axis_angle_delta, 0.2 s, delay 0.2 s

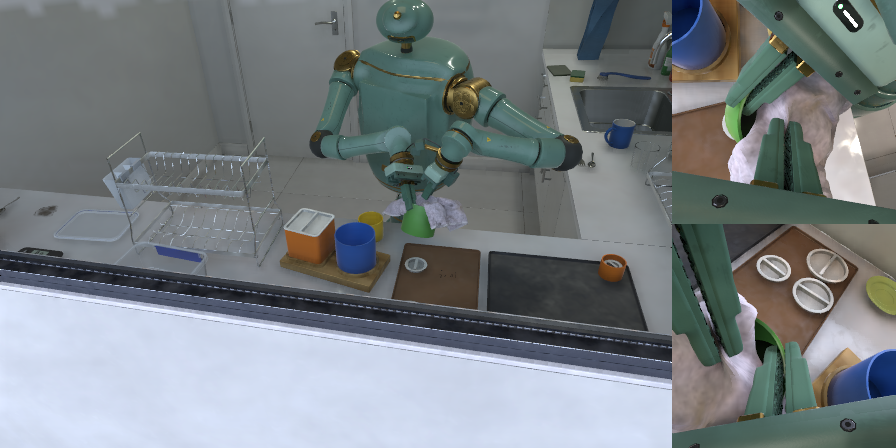R 355 256 190, 48 61 -63, 88 -28 40, 5. L 313 281 218, 6 -41 -91, -100 -6 -4, 3. Base. Camera 1330 998 994, -55 -60 -57, -70 71 -7

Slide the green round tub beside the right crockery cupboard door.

right position: 0.9 -0.6 -0.9; rotation: -0.76 -0.62 -0.19 1.9; gripper: 0.0
left position: 0.2 0.0 -0.9; rotation: 0.69 -0.72 -0.09 1.7; gripper: 0.0
base: 0.0 0.0 0.0
